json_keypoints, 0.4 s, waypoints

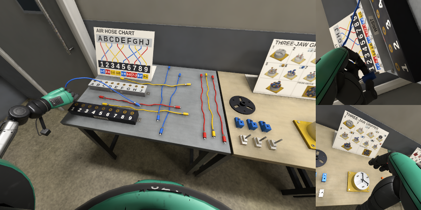R 296 -501 492, 1 0 -100, 86 -51 1, 96, tips 15 -12 123, 21 106 124, 4 106 125, -13 107 122, -28 104 102. L 488 494 102, 79 41 -46, -47 88 -1, 3, tips 19 -34 106, 18 -58 107, 6 -46 62, -10 -43 56, -22 -42 50. Base. Head 5 48. Camera 101 7 551, 62 6 -78, 8 -100 0
{"right": {"points": [295.0, -500.8, 611.6, 246.4, -471.2, 491.1, 346.3, -530.0, 492.1], "thumb": [15.0, -12.1, 123.1], "index": [21.1, 105.7, 124.2], "middle": [4.0, 106.3, 125.3], "ring": [-12.5, 106.7, 121.6], "little": [-28.1, 104.4, 102.2]}, "left": {"points": [393.7, 444.8, 156.4, 482.9, 504.4, 101.5, 493.6, 484.3, 101.7], "thumb": [18.6, -33.9, 105.9], "index": [18.4, -57.8, 107.5], "middle": [6.3, -45.6, 62.2], "ring": [-10.3, -43.0, 55.7], "little": [-21.9, -41.7, 50.5]}, "base": [0.0, 0.0, 0.000], "head": [0.083, 0.842]}

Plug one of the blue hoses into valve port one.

{"right": {"points": [295.2, -501.1, 611.3, 246.0, -471.6, 491.0, 346.0, -530.4, 491.7]}, "left": {"points": [393.6, 444.8, 156.2, 483.3, 503.7, 101.6, 492.9, 485.6, 101.7], "thumb": [20.0, -42.4, 101.6], "index": [20.0, -48.2, 102.1], "middle": [6.3, -45.6, 62.3], "ring": [-10.4, -43.0, 55.7], "little": [-21.9, -42.4, 49.8]}, "base": [0.1, -0.1, 0.000], "head": [0.083, 0.840]}
